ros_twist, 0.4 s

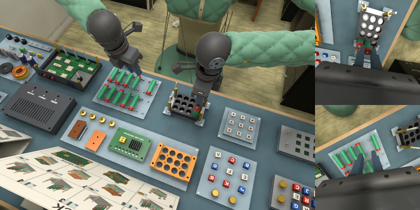R 701 -47 95, -19 24 -95, 22 96 19, 23. L 723 193 90, 0 0 -100, -100 0 0, 17. Base. Camera 1134 222 698, -47 -21 -86, -38 93 -1

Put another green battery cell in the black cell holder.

right_twist: {linear: {x: -0.003, y: -0.018, z: -0.059}, angular: {x: -0.32, y: -0.32, z: 0.32}}
right_gripper: {position: 0.023}
left_twist: {linear: {x: 0.000, y: 0.001, z: -0.002}, angular: {x: 0.00, y: 0.00, z: 0.00}}
left_gripper: {position: 0.000}
cmd_vel: {linear: {x: 0.000, y: 0.000}, angular: {z: 0.000}}
